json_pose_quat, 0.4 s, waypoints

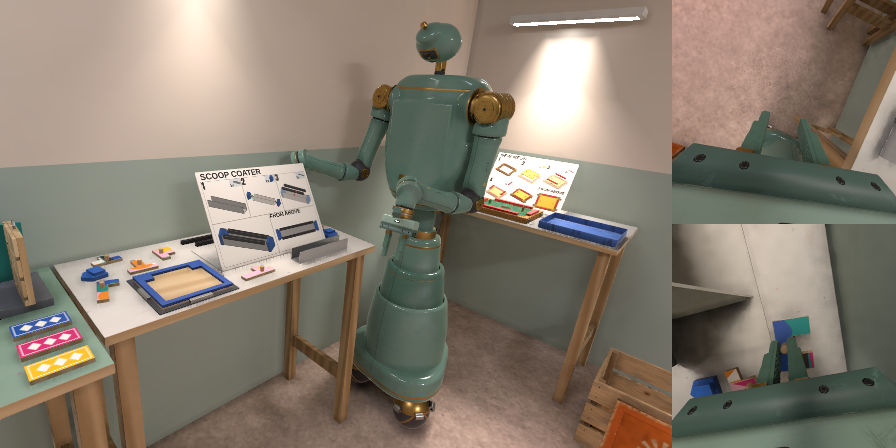R 461 -298 60, 25 4 -97, 12 -99 0, 11. L 383 194 48, 29 8 -95, 26 -97 0, 40. Base. Camera 1252 961 516, -60 -73 -32, -79 61 8
{"right": {"position": [0.461, -0.298, 0.060], "rotation": [0.010, -0.990, -0.061, -0.129], "gripper": 0.011}, "left": {"position": [0.383, 0.194, 0.048], "rotation": [0.021, -0.980, -0.128, -0.149], "gripper": 0.040}, "base": [0.000, 0.000, 0.000]}

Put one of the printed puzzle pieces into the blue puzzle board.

{"right": {"position": [0.461, -0.299, 0.038], "rotation": [0.010, -0.990, -0.061, -0.130], "gripper": 0.000}}
